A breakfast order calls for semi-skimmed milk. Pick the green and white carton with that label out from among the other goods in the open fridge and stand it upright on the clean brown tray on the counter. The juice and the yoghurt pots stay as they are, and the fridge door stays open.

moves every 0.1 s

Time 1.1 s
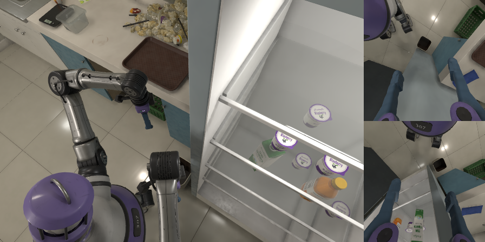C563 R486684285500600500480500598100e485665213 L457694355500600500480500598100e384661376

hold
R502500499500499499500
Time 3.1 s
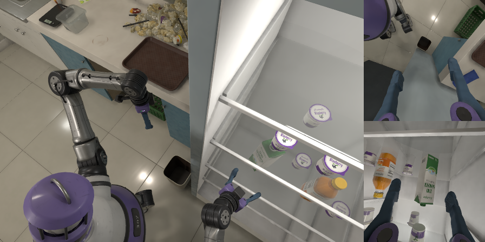C563 R556712290564552557436494577100e503690181 L457694355500600500480500598100e384662376

R524514522509494484500
R518512523509494485500
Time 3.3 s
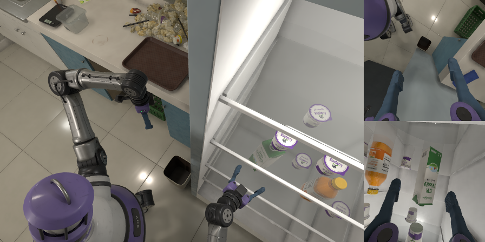C563 R560715296566540563432497573100e504696182 L457693355500600500480500598100e383662376

R513511522508494487500
R509507517506496490500
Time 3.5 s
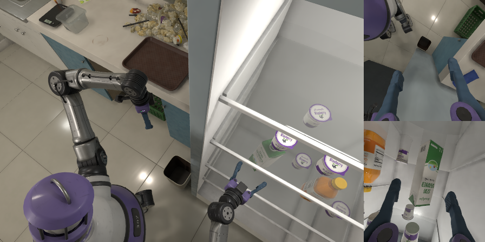C563 R563717300566531568429499570100e505701184 L457694355500600500480500598100e383662376

R505504511504498494500
R502502506502499497500
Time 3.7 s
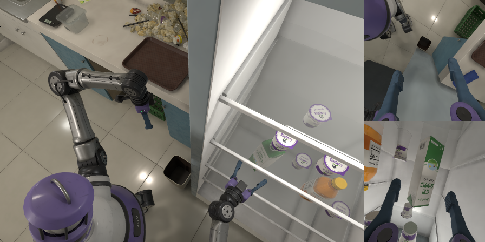C563 R563718302567527569428500569100e506705186 L457694355500600500480500598100e384662376

hold
hold
hold
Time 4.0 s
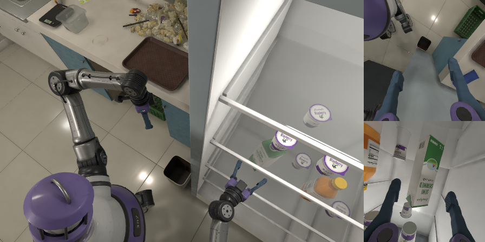C563 R563718302567526570428500569100e506706186 L457694355500600500480500598100e384662376

R503500503501500499500
R507502507
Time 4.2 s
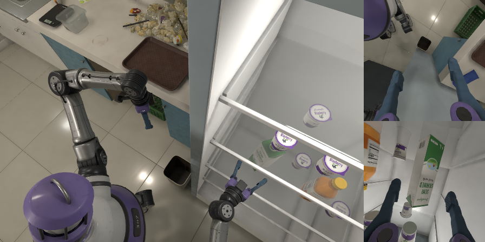C563 R564718303567525570428500569100e506706187 L457693355500600500480500598100e384662376

R513504514501500498500
R518505521502500498500
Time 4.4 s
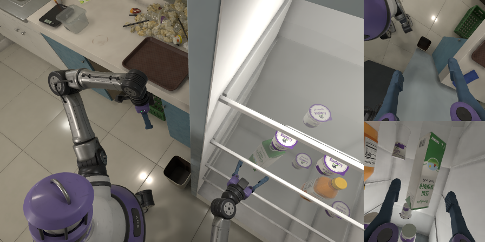C563 R566718305567525570428500569100e506707190 L457693355500600500480500598100e384661376

R523507525502500498500
R526508527502500498500
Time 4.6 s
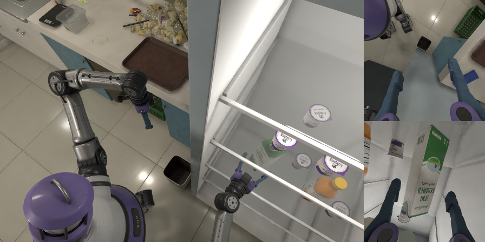C563 R571720312567522571427500569100e506709198 L457693355500600500480500598100e384661376

R525508526
R523507523
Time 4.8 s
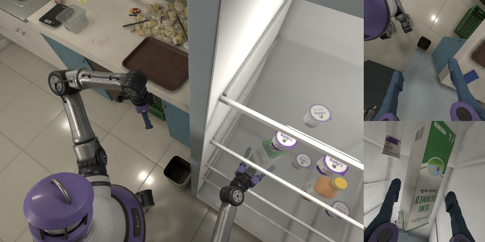C563 R577722318567521571427500569100e504710207 L457694355500600500480500598100e384661376

R518505518
R513504513
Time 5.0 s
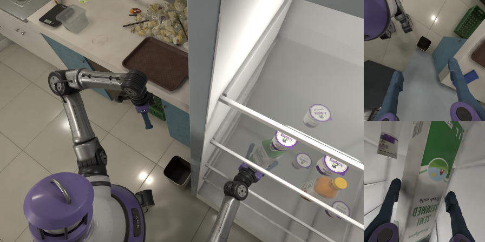C563 R581723322567521571427500569100e502710214 L457694355500600500480500598100e384661376

R509502508
R505500505
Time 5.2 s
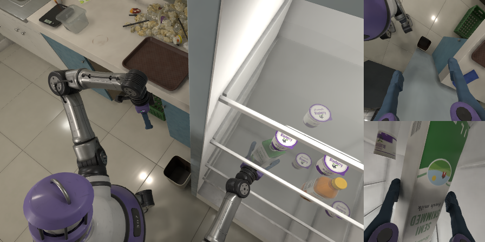C563 R583724324567521571427500569100e500710219 L457693355500600500480500598100e384661376

R502500503
hold
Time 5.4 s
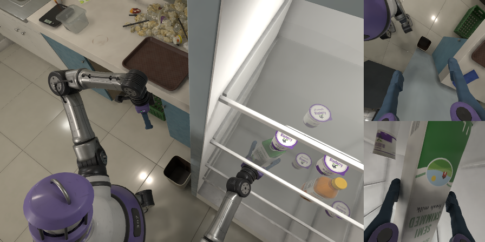C563 R583724324567521571427500569100e500709220 L457693355500600500480500598100e384661376

hold
R500500501500500500460
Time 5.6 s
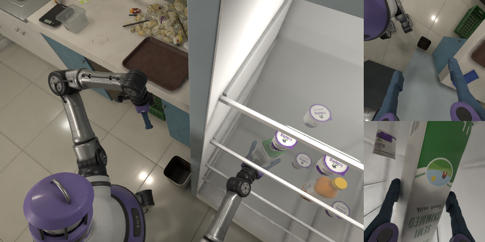C563 R583724325567521571428500569100e500709220 L457693355500600500480500598100e384662376

R500500501500499500460
R499500500500499500460
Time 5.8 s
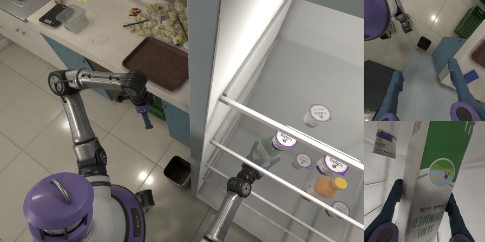C563 R584723324567520571427500569082e499709220 L457693355500600500480500598100e384661376

R498501501500500500460
R499502501500500500490
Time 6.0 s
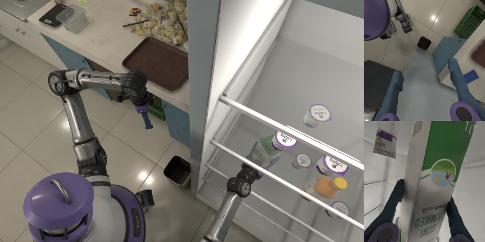C563 R583723324567520571427500569081e500709220 L457693355500600500480500598100e384661376

R499502501500500500490
R499501501500500501490
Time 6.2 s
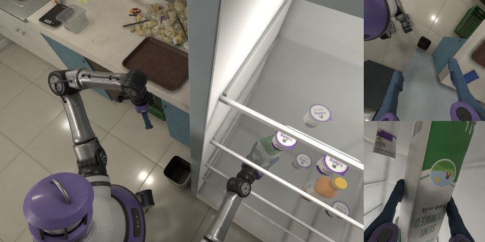C563 R583723324567520571427501569081e500709220 L457693355500600500480500598100e384661376

R499499501
R499495502
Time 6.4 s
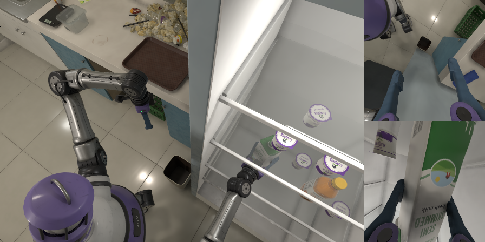C563 R583723324567521571427500569081e500709220 L457694355500600500480500598100e384662376

R499489501
R499484500
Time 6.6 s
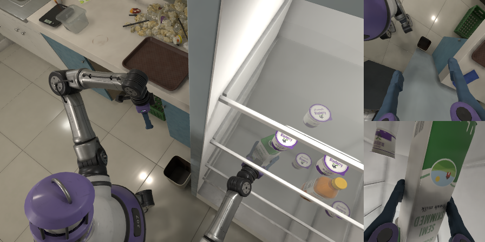C563 R583723325567521571427500569080e499708221 L458694355500600500480500598100e384662376

R499482499
R499485499
